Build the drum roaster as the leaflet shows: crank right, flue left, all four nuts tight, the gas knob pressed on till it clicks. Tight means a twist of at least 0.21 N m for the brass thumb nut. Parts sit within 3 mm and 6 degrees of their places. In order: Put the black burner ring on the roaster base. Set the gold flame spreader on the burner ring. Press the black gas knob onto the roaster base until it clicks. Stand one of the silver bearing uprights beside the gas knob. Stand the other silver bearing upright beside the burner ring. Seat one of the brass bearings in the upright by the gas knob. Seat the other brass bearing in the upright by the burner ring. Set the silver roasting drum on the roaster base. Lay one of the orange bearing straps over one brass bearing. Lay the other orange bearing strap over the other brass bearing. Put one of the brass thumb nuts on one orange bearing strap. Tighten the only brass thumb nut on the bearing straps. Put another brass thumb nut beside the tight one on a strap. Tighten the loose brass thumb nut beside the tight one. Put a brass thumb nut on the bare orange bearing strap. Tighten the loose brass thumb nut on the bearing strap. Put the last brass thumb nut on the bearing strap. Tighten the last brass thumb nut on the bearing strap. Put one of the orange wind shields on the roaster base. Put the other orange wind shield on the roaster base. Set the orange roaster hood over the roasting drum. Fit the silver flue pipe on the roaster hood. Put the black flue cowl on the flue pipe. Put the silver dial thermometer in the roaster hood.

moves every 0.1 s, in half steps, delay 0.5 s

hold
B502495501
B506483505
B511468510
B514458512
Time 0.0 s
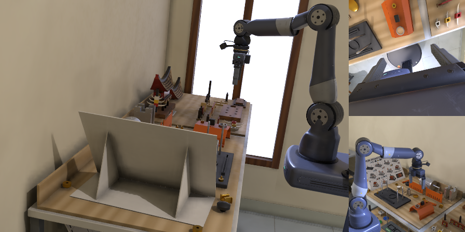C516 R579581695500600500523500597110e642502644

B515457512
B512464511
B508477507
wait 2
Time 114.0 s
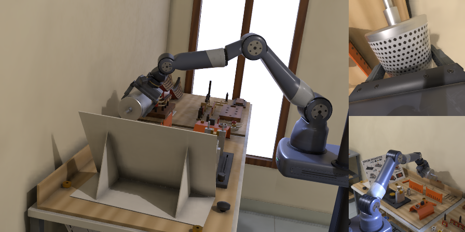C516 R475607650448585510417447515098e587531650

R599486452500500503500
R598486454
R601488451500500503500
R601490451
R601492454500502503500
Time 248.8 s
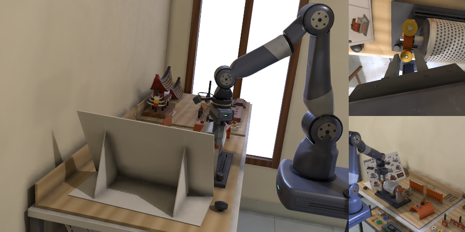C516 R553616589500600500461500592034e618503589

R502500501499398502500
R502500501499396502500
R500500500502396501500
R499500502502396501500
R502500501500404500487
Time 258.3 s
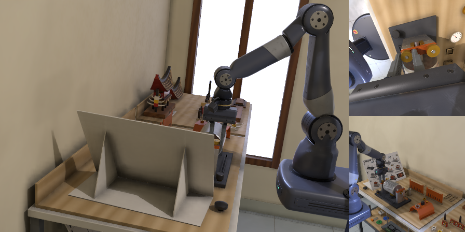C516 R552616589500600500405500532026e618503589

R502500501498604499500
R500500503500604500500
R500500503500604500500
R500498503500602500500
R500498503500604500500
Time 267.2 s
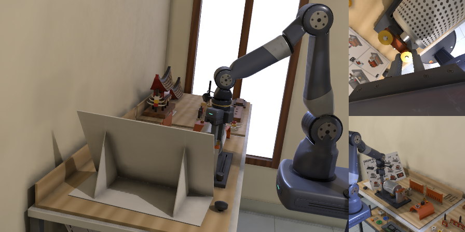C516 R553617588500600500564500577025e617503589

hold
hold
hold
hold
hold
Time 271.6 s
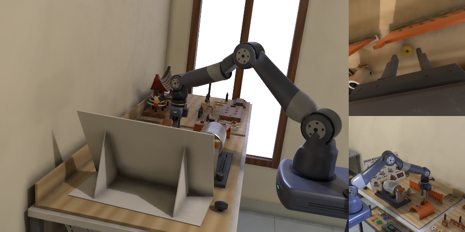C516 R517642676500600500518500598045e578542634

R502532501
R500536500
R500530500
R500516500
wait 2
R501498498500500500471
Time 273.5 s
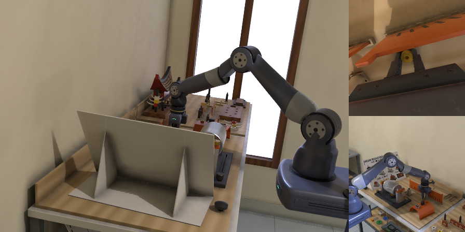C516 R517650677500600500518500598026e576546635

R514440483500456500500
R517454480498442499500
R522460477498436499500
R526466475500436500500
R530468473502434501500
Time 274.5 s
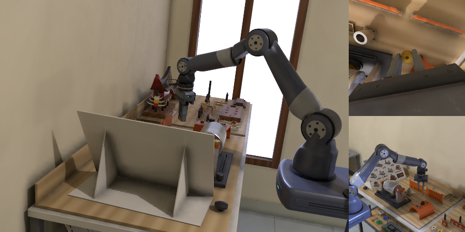C516 R524622669500600500453500588026e588526626

R538478461501436498500
R536478463498436499500
R536478463498434499500
R539478462500434500500
R540478461500434500500
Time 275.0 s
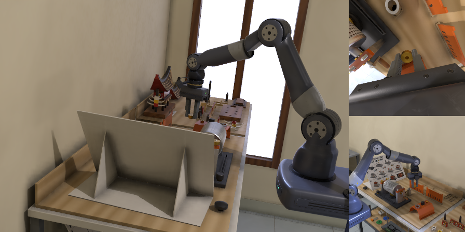C516 R533615659500600500410500544026e597517618

R539480462500434500500
R534484466500438500500
R522500477498452499500
R513514487498468499500
R507512495500484500500
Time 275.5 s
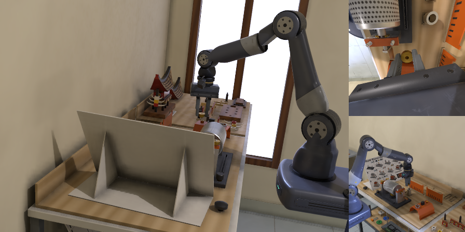C516 R543610648500600500402500483026e607509610

hold
hold
R500500500
hold
hold
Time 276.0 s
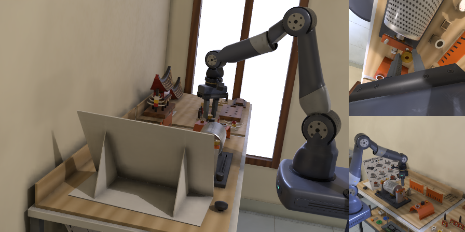C516 R549610643500600500416500446026e611507606

R502500501
hold
hold
R500500500
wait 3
R498500499
R498504499
R500506497
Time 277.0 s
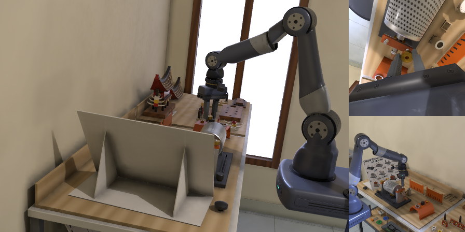C516 R548611643500600500416500446026e611507607

R501506498
R503506500
R502504501
R500504500
R500506500
R500508500
R500510500
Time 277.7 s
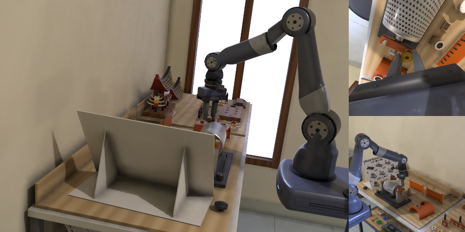C516 R548612642500600500416500446026e610507607

R500510500
R500510500
R500508500
R500504500
R500498500
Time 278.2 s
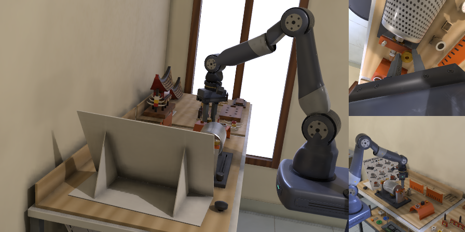C516 R548614642500600500416500446026e609508608

hold
hold
hold
hold
hold
R498500499499544502504
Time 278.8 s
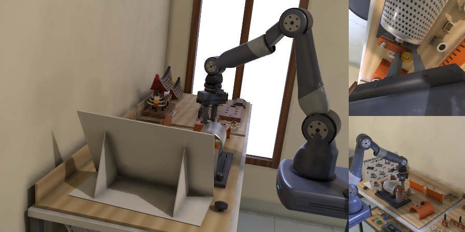C516 R548616642500600500416500446026e609508608

R498500499499588502500
R498500499500604500500
R498500499500606500500
R498500499499606502500
R497500500499606502500
R497500500500606500500
R497500500500608500500
R497500500500606500500
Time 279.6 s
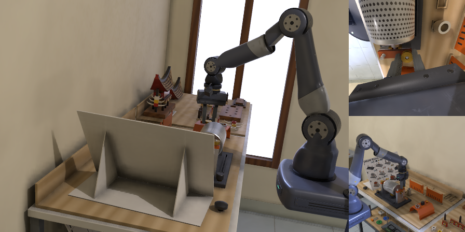C516 R548616643500600500401500515027e608508608

R499500502499606502500
R499500502499608502500
R499500502500608500500
R499500502500606500500
R499500502500606500500
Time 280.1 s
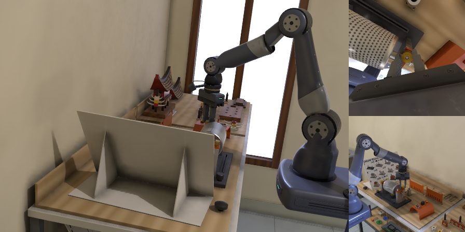C516 R548616643501600500459500591026e608508608

R499500502500608500500
R500500503502608501500
R502500501502606501500
R502500501500606500500
R502500501500606500500
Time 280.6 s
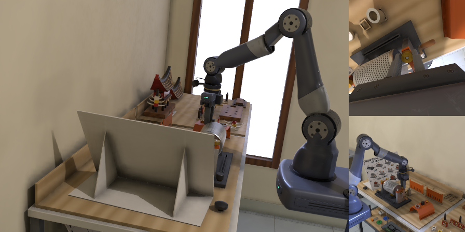C516 R548616643500600500555500583026e608508608

R502500501500606500500
R500500500500606500500
R500500500500604500500
R500500500502606501500
R500500500502608501500
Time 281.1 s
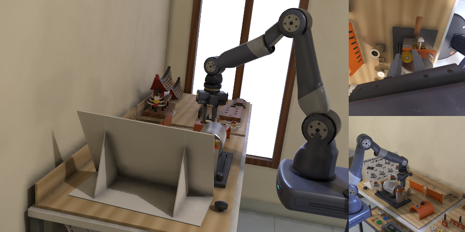C516 R548616643500600500600500498026e608508608

R500500497500606500500
R500500497500606500500
R498500499500606500500
R498500499500600500515
R498500499502562501508
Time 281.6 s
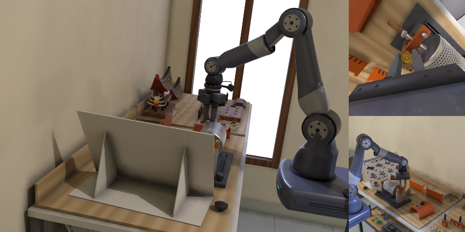C516 R548616642500600500552500414026e608508608

R500500500500514500500
R502498501500460500500
R502500501500418500500
R503500500500400500500
R500500500499398502500
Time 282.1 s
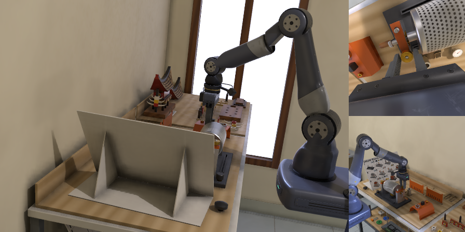C516 R548616642500600500468500405038e608508608

R500498500499396502500
R500498503500396500500
R502498501500396500500
R500500500500398500500
R500500500500396500500
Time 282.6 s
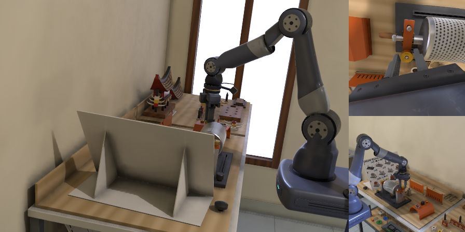C516 R548616642500600500536500407034e608508608

R500498500500396500500
R501498498500396500500
R501500498500396500500
R501500498500396500500
R501500498500396500500
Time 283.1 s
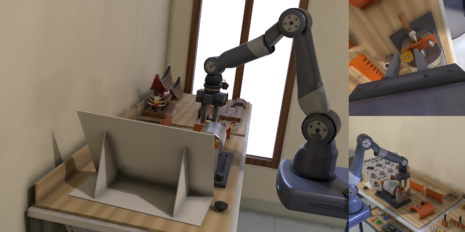C516 R548616642500600500598500479034e608508608

R500498500500398500500
R502498501500398500500
R502500501500396500500
R503500500500396500500
R501498498500398500500
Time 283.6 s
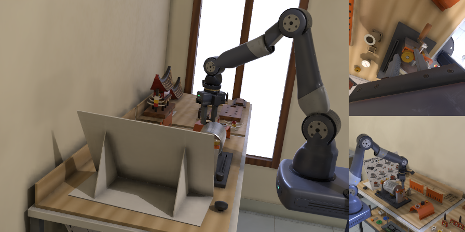C516 R548616642500600500571500570034e608508608

R501498498500398500500
R501500498500396500500
R503500500500396500500
R502498501500398500500
R500498500500398500500
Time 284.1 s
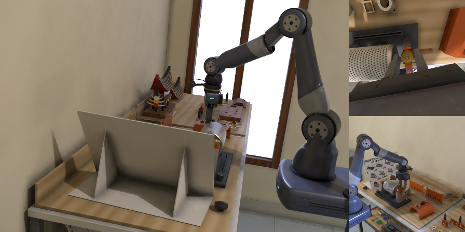C516 R548616643500600500481500598034e608508608

R500500500500396500500
R500500500500396500500
R500498500499396502500
R500498500499404502487
R503498500500440500500
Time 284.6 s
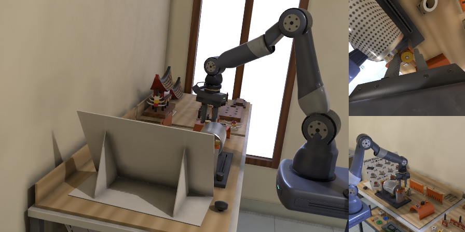C516 R548616643500600500408500539034e608508608

hold
hold
hold
R500500500502502501493
R500500500502502501504
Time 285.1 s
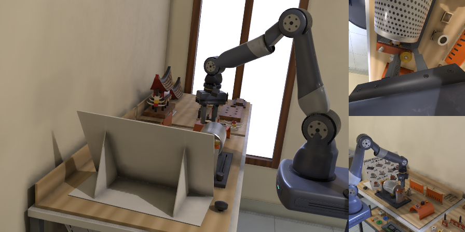C516 R548616642500600500410500457027e608508608

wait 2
R500500500500514500500
R500500500500530500500
R500500500500534500500
R500500500500534500500
R499500502500534500500
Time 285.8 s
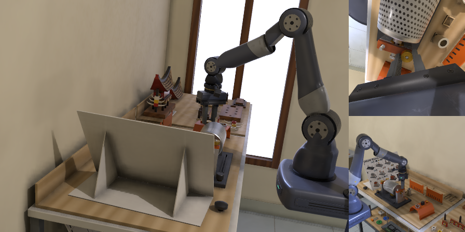C516 R548616642500600500410500456027e609508608

R499500502500540500500
R499500502500564500500
R499500502500590500500
R499500502500600500500
R499500502500604500500
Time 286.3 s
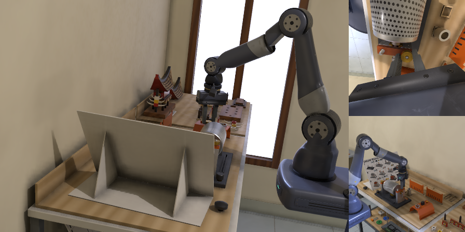C516 R548616643500600500402500482027e608508608

R499500502500604500500
R499500502500604500500
R499502502500604500500
R500502500500604500500
R500502500500604500500
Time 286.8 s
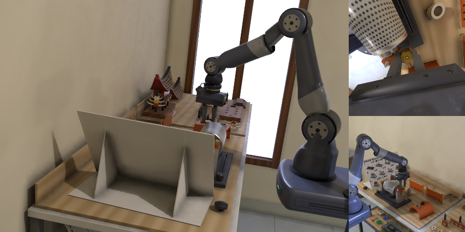C516 R548616643500600500415500552027e608508608

R500500500500604500500
R500500500500604500500
R500500500500604500500
R500500500500604500500
R500500500500604500500
